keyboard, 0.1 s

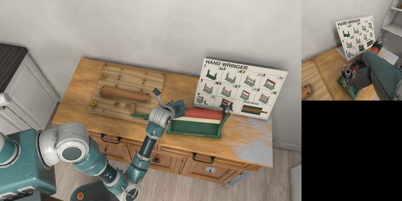R 87 1031 541, -16 87 46, 95 0 32, 16, tips 15 25 125, 15 69 126, 6 43 72, -10 40 65, -22 40 58. Base. Camera 1256, -2 88 48, 100 2 0

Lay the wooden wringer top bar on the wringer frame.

> d5 r9 s11 little 0 0 1
